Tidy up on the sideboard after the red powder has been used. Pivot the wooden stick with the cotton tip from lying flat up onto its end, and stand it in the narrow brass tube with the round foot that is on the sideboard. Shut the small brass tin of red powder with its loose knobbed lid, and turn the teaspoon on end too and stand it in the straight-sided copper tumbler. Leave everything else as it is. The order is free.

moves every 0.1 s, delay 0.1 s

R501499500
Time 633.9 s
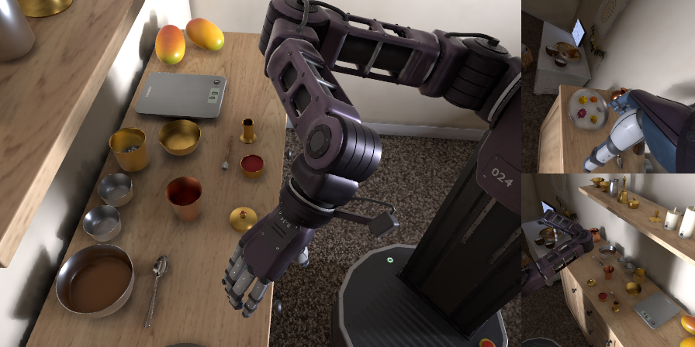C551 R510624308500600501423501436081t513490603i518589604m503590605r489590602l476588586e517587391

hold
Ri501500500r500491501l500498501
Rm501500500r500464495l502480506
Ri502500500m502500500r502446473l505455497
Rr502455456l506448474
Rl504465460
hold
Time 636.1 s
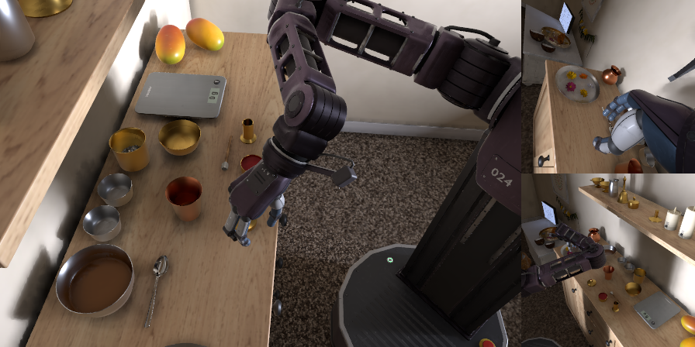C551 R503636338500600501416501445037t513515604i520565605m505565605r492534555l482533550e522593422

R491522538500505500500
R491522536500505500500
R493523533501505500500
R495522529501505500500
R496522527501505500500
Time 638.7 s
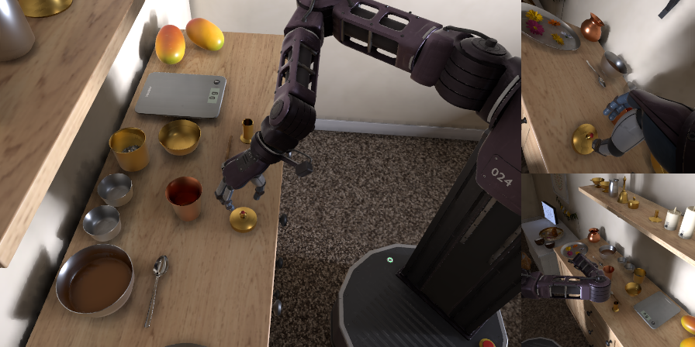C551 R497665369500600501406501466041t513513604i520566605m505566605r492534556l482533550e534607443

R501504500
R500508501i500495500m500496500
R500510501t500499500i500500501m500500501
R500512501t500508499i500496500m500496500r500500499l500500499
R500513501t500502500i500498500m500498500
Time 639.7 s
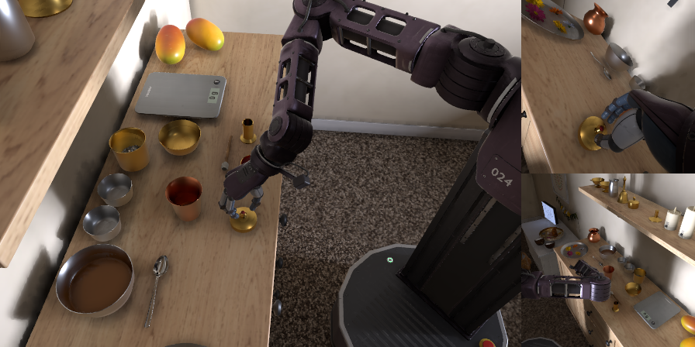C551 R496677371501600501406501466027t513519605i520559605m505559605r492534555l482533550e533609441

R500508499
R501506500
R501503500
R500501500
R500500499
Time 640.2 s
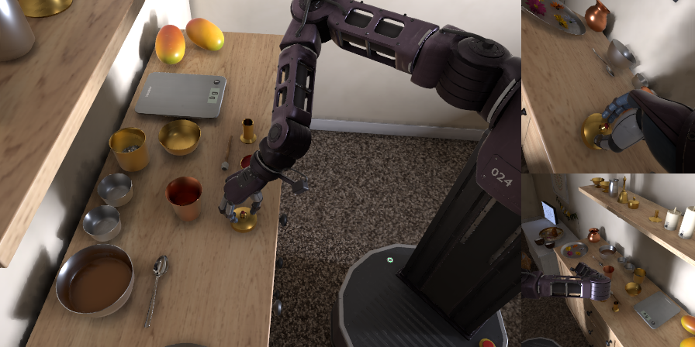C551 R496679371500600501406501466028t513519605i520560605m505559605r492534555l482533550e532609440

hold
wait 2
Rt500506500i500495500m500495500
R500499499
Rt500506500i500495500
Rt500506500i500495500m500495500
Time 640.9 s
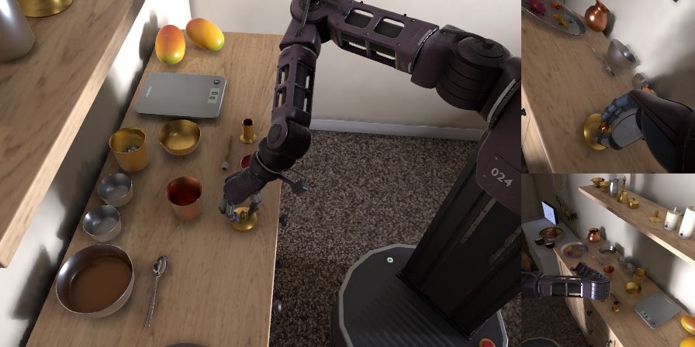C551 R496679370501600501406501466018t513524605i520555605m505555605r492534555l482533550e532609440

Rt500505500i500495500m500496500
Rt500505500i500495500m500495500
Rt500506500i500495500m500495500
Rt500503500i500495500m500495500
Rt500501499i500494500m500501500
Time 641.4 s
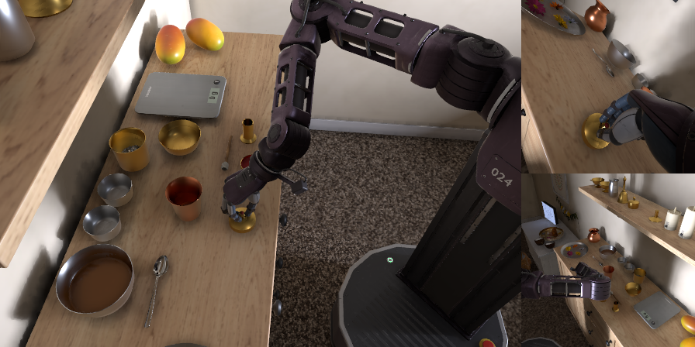C551 R496679370500600501406501466008t513529606i520549606m505550606r492534555l482533550e532609440

Rt500507498i499498499m500498499l501500499
Rt501512496i499497498m500496498r500500498l501500498
Rt501514496i499497498m500494498
Rt501510497m500495498r500500497l501500498
R501498500500501500500t501508497l500500498
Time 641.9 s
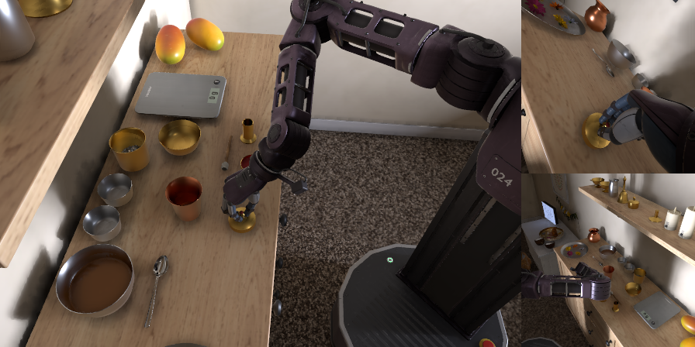C551 R496679370500600501406501466005t513532605i520548605m505550606r492534553l483533548e532609440

R501497500t501508497r500500498
R501495500500501500500m499494497r500500498l500500498
R502493500500501500500
R502490502500502500500t500509497r500500498l501501498
R501489504500502500500i499495498m500495498r500500498
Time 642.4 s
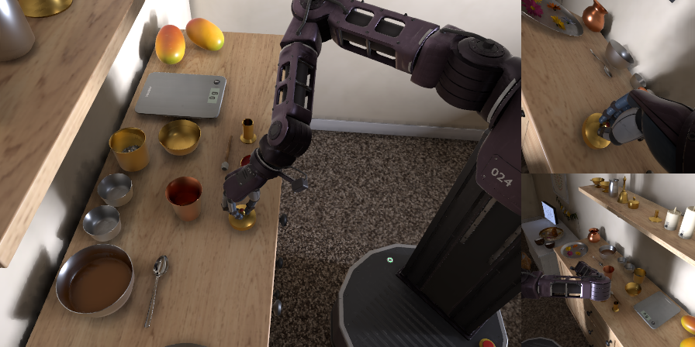C551 R496677371501600501405501468005t513531604i520548605m505549605r492534550l482533546e533609441

R501488507500503500500r500500498l500500498
R502487510500503500500t500510497r500501498l500500498
R503487513500503500500
R503487517501504500500l500501499
R503488521501504500500m500494497r499501499
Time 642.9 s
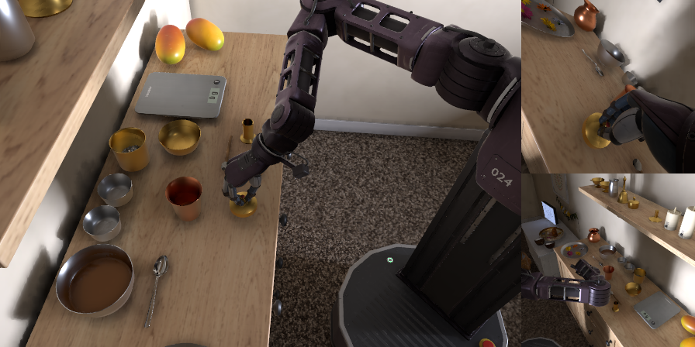C551 R497671377501600501404501474004t513532604i520547605m505550605r492535548l482534543e538609447

R503489525500504500500t501511496
R504491527500504500500
R505493529500504500500r500501499l500501500
R504495529500504500500t500511496i498495498
R504498528500505500500e527506517
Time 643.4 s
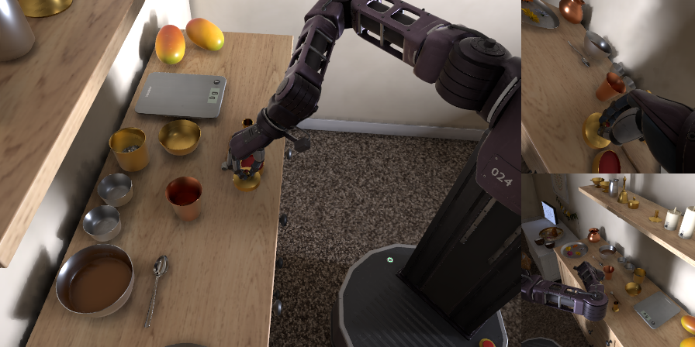C551 R499666391501600501402501480004t513532604i520548605m505549605r491536547l482535543e551610456

R504500526501505500500e524506514
R503502523501504500500e521506511
R503504520501504500500
R502505516500504500500
R502506512500503500500
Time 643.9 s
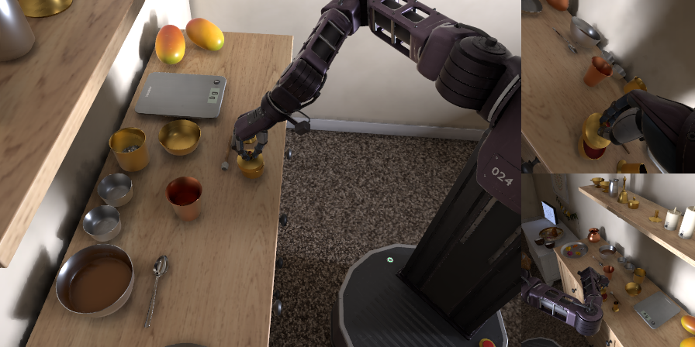C551 R500668402501600501401501488004t513532604i519548605m505549605r491536547l482535543e561613461

R502507509500503500500
R502507506
R501506503500502500500
R500504501500502500500
hold
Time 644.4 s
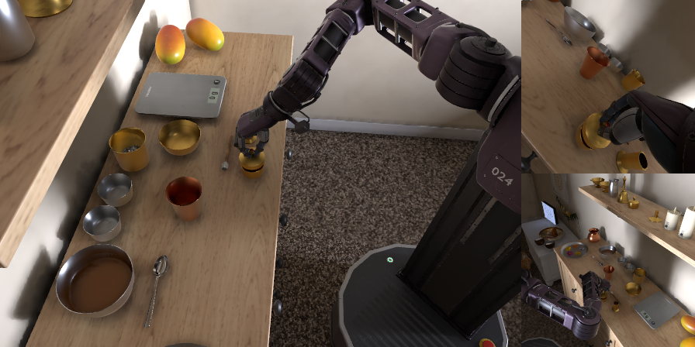C551 R501671405501600501400501492004t513532604i519548605m505549605r491536547l482535543e563613462

R501501499
hold
hold
R500500499
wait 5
R501501499500500501500
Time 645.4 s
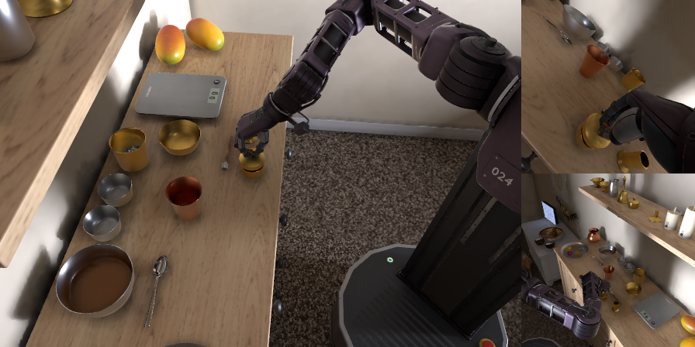C551 R501671405501600501400501492004t513532604i519548605m505549605r491536547l482535543e562613462

Rt499511496
R501502500501500502500
R501503499
R501504499
R500504499
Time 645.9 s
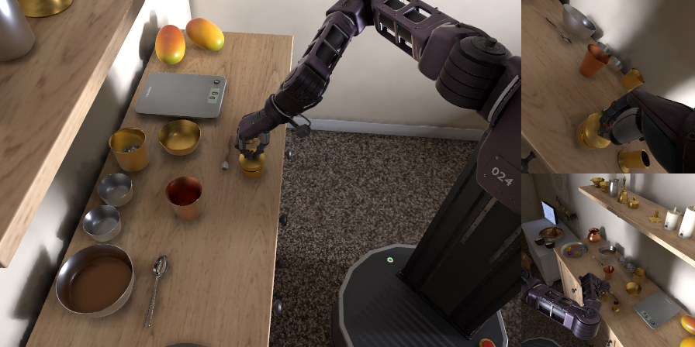C551 R501673405499600501400499492004t513532604i519548605m505550605r491536547l482535543e563613462

R500504499
R501503499
R501502499
R501501500
hold
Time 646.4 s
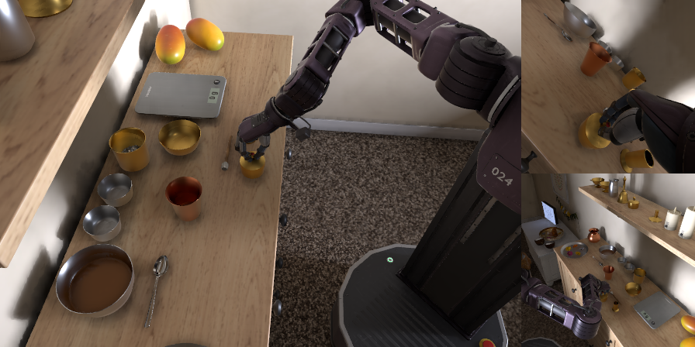C551 R501674406499600501400499492004t513532604i519548605m505550605r491536547l482535543e562613462

hold
R500500499
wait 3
R500500499
R500501499
R500502499
R500502499
R500502499
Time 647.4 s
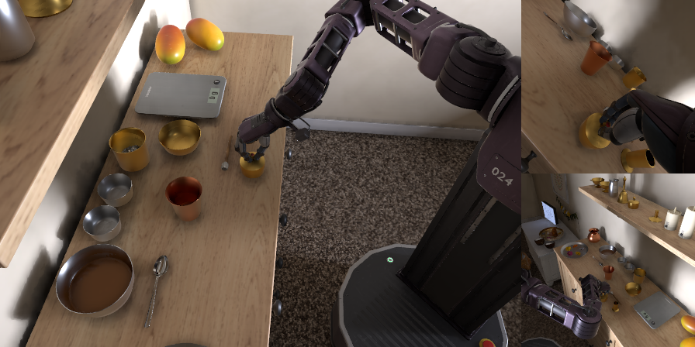C551 R501675406499600501400499492004t513532604i519548605m505550605r491536547l482535543e562613462

R500503499
R501503499
R501504499
R501504499500500500500
hold
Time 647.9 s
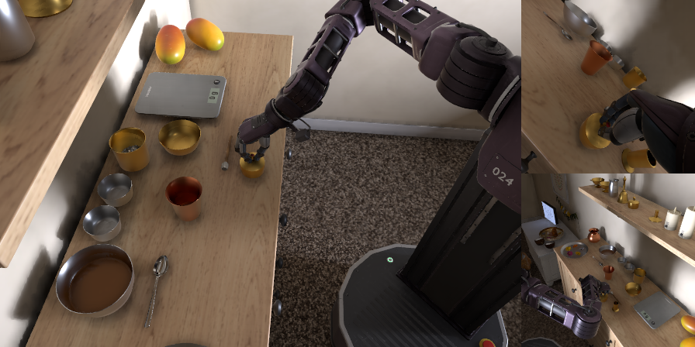C551 R501675406498600501400498492004t512532604i519548605m505550605r491536547l482535543e562613462

R500504499
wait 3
R500504499
R500505499
R500506499
hold
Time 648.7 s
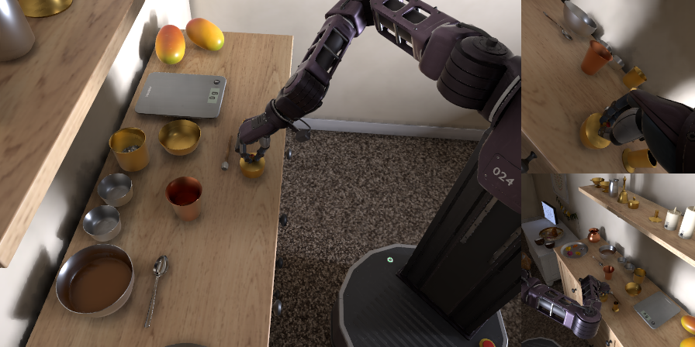C551 R501675406498600501400498492004t512532604i519548605m505550605r491536547l482535543e562613462

R500507499
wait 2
R500504499t500508498i500496499m500495499
R500502499t500503499i500499499m500498499
R500501499t500499500i500501500m500501500
R501500499t500497500i500504500m500504500
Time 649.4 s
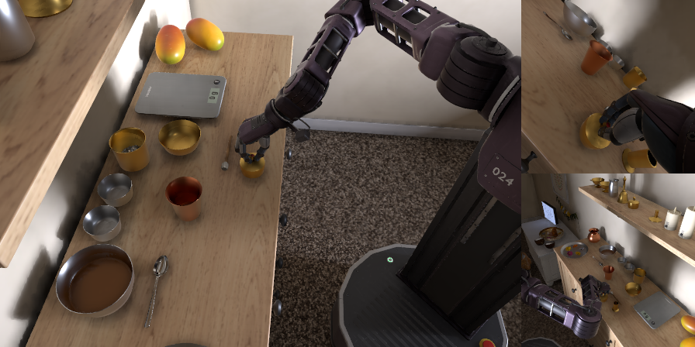C551 R501675406499600501400499492005t512531604i520548605m505550605r491536547l482535543e562613462

Rt500494500i500505500m500506500
R500499499t500480500i500517500m500517500r500499503l500498502
R500497499t500476499i500518500m500518500l500499502
R500495499t500484499i500513500m500511500r500498506l500499504
R501494499t500495500i500505500l500499502
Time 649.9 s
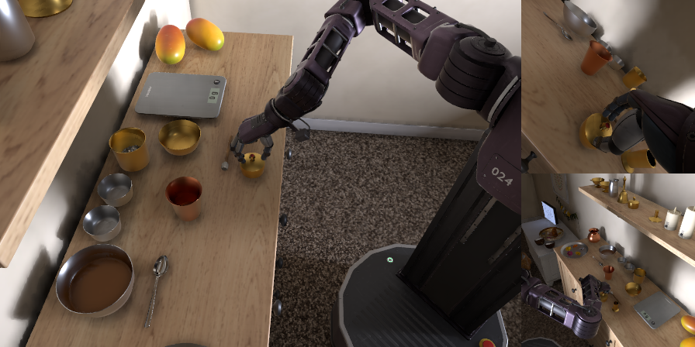C551 R501674406498600501400499492045t513510604i520567605m505568605r492535550l481534545e562613462

R501492499r500500503l501498503
R500489500r500500503l501499503e504503501
R499488500501501500500r500500502l501500503
R498488500503502500500t500501500l500500502
R496488500505504500500r500500501l500500501
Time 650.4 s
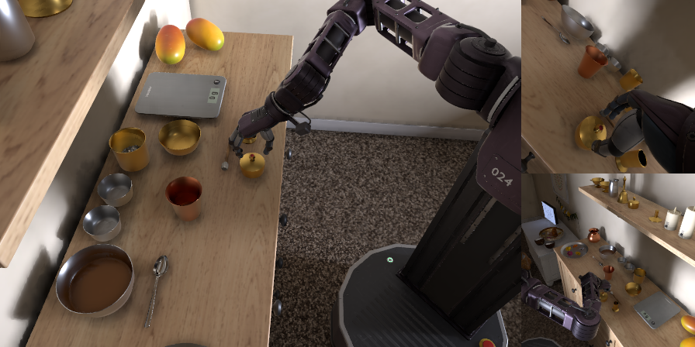C551 R501669406498600503400499493044t512511604i520567605m505568605r492534555l482533549e563613462

R494490501506505499500
R492492502506505499500
R489495503507505499500
R487497505507505500500
R484500506506505500500e484494491
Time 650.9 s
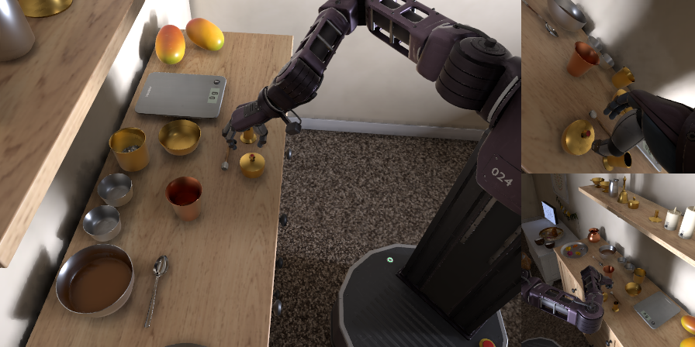C551 R496666408501599513400500502044t513511604i520567605m505568605r492534555l482533550e556611459

R482502506505504500500e485493492
R483504507505503499500
R485504507505503500500
R488502505
R492502503502501500500
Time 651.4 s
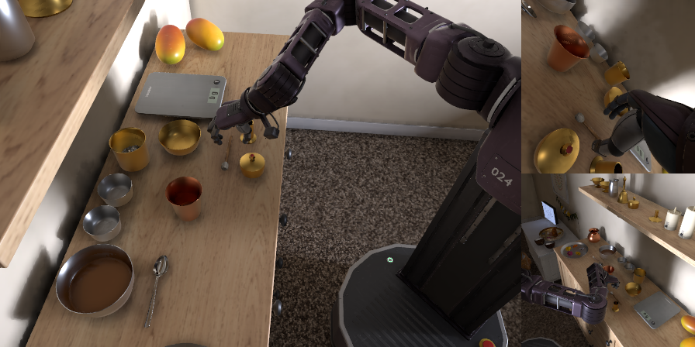C551 R488668412502598521400500508044t513511604i520567605m505568605r492534555l482533550e550609456

R496501502
hold
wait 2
Rt500499500i500501500m500499500
Rt500495501i499507501m500491497
Rt500487501i496514501m499479485
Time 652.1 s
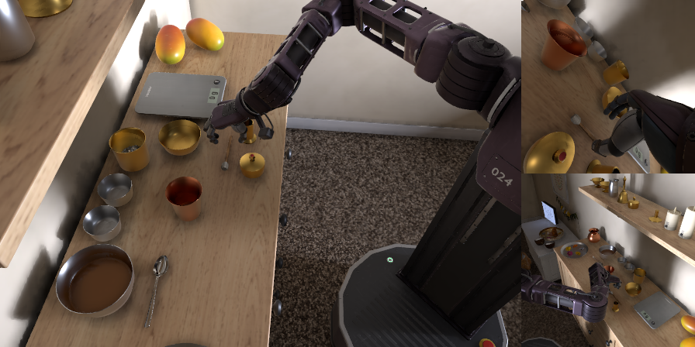C551 R487668413502598521400501508045t512510605i520569605m505566604r492534555l482533550e550609456

Rt500482499i495519499m500473469
Rt500483498i495515498m500478466
Ri496508498m501489475
hold
Rm500499494
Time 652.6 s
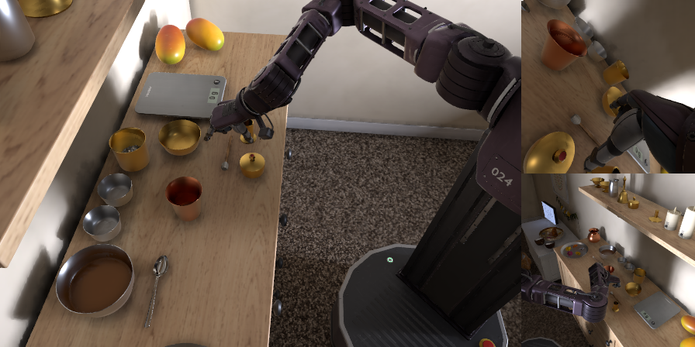C551 R487668413502598521400501508061t512490603i513589604m505537566r492534555l482533550e550609456

Rm500500496
Rt500512501i500489501
hold
R500500499501500500500t500515501i500487501
Rt500512500i500488500
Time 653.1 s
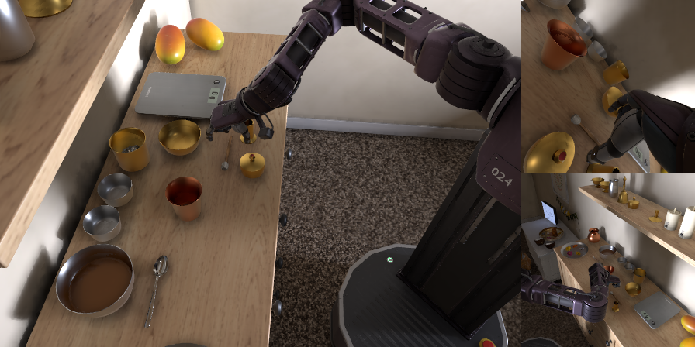C551 R487668413502598522400501508043t513501604i513577605m505537562r492534555l482533550e550609456

R499501499502501500500t500513500i500487500
R499502499t500513500i500489500
R499503499502500500500t500511500i500488500
R499503499502500500500t500508500i500495500
R499504499503500500500t500503500i500495500
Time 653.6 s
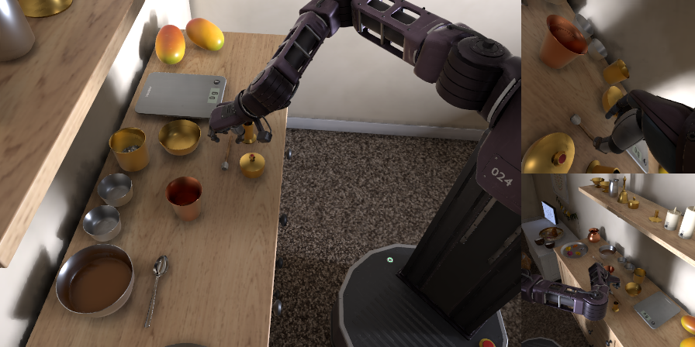C551 R486669413503597525400501509018t512518605i513560605m505536562r492534555l482533550e548609454

R498504499503500500500t500503500i500496500
R498505499503500500500t500501500i500497500
R499506499503501500500t501507499i501493499m500500499r500500499l500500499
R500507499t500502499i500497499m501500500r500500501l501500500
R500507499502501500500t500501500i499500500m500500501r500500501
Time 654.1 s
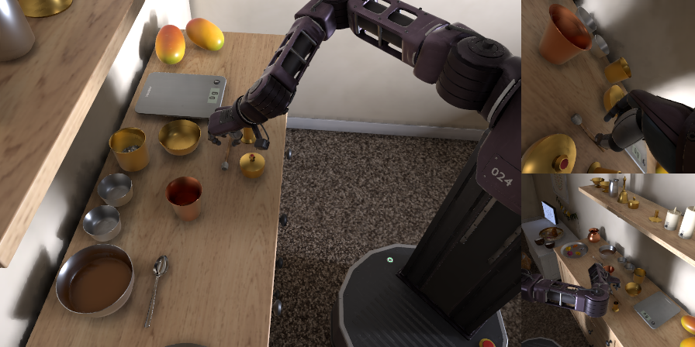C551 R485672413503596529400500510009t513524604i513554605m505536562r492534555l482533549e545609452

R499507499503500500500m500500501r500500501l500500501
R499507499503500500500
R500507499503500499500
R501507499
R501506499502500500500
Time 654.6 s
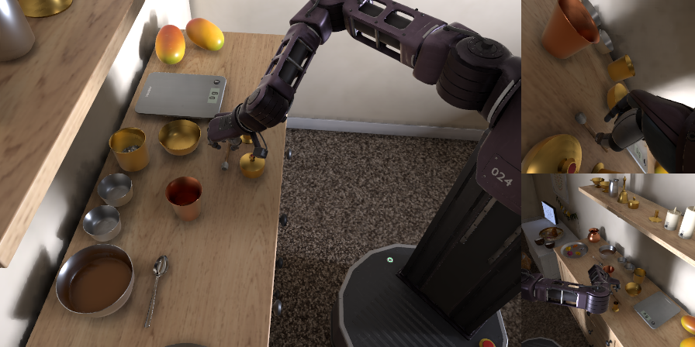C551 R485676413504594533400501510012t513522605i512556605m505536563r492534556l482533550e542609450

R500505499
R500504499
R500502499501501500500
R501501499
hold
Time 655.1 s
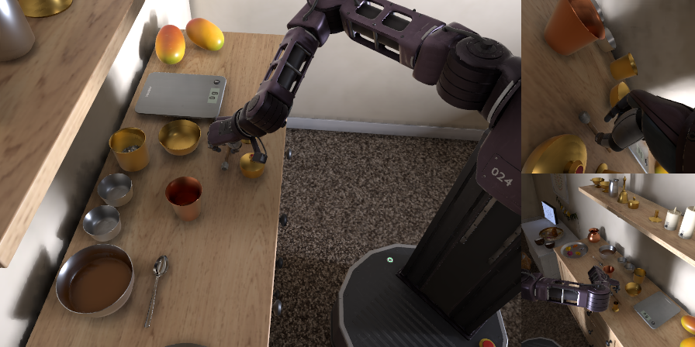C551 R485678413504594535401501511012t513522605i512556605m505536563r492534556l482533550e541609449

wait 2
R500500500t500504499i501496499m500500499r500500499
R500502500t500508498i501492498m500500498r500500498l501500498
R501503500t500503500i500497500m500500499r500500499l501500500
R501505499t500505499i500496499m500500499r500500499l500500499
R500506499t501508498i501493498m500500497r500500497l500500498
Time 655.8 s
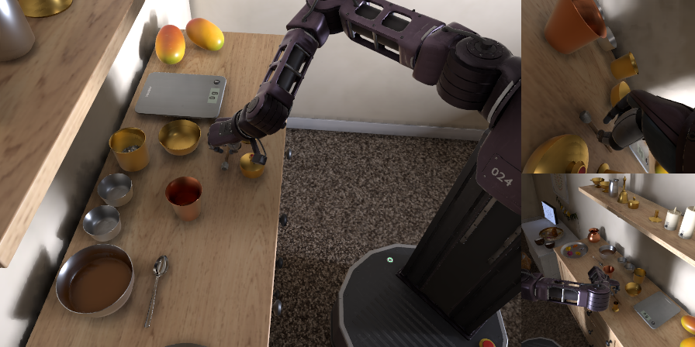C551 R485679413504594535401501511004t513527604i513552605m505536561r492534555l482533549e541609449

R500507499t500497501i500503501m500500501r500500501l500500501
R500507499l500500501
R500507499m500500502r500500502
R500506499m500500501
R500506499
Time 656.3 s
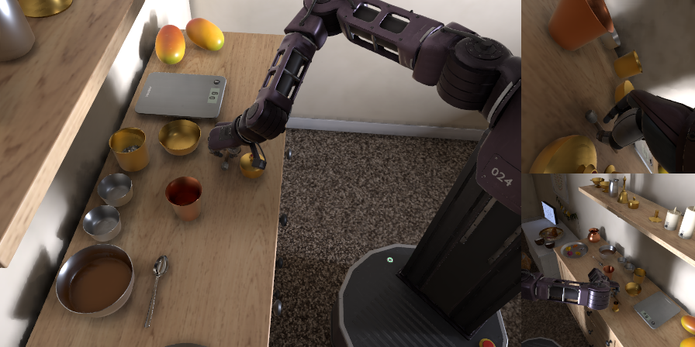C551 R485683413504594535401501511008t513525605i513554606m505536562r492534555l482533550e539610447

R500504499
R501503500
R501501500
hold
hold
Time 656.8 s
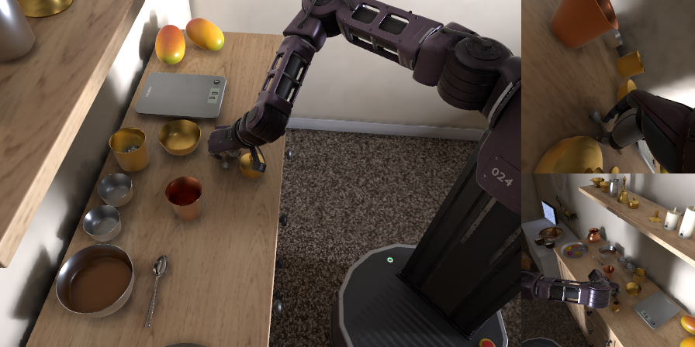C551 R485684413504594535401500511008t512524605i513554606m505536562r492534555l482533550e539610447

Rt500506500i500494500
hold
Rt500506500i500493500
Rt500506500i501492500
R502501499t500505500i501491499
Rt500506500i501491499
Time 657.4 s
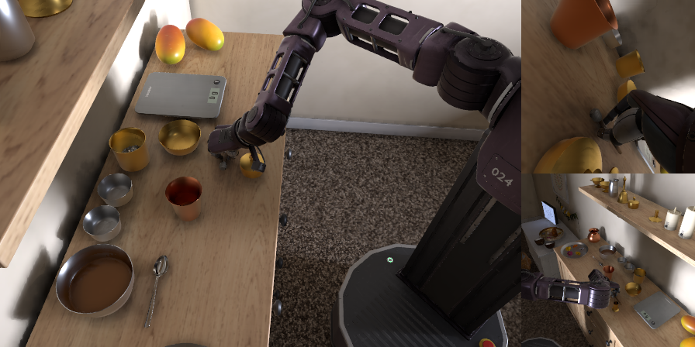C551 R484684413504594535401500511000t512531605i513550607m505536562r492534555l482533550e539610447

Rt500503499
Rt501508497i502489497m500500499r500500499l500500499
R501501500t502511495i502487495m500500497r500500497l501500498
Ri502488496
Rt502511496i502489496m500500497l501501498
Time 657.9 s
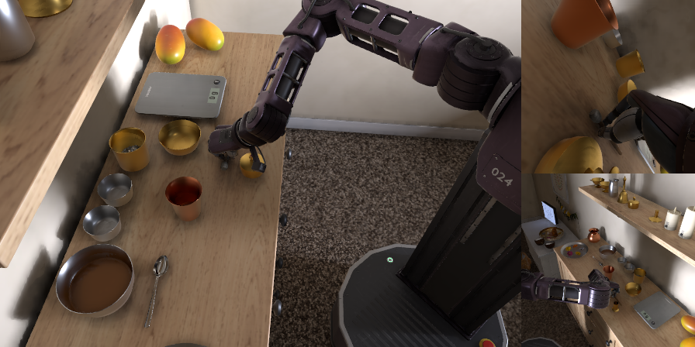C551 R485684413504594535401500511000t512532605i513547606m505536560r492534554l482533549e539610447

Rm500500497r500500498l501500498
hold
Rm500500497r500500498l500500498
hold
Rm500500497r500500498l500500498
hold
R500500500499500500500r500500498l500501498
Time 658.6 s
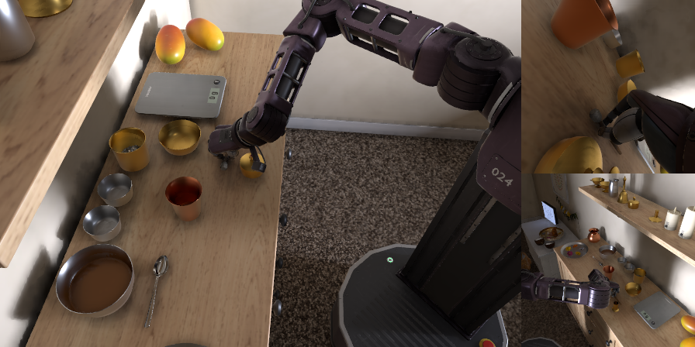C551 R484684413504594535401500511000t513532605i513547606m505536554r492534550l482533545e539610447

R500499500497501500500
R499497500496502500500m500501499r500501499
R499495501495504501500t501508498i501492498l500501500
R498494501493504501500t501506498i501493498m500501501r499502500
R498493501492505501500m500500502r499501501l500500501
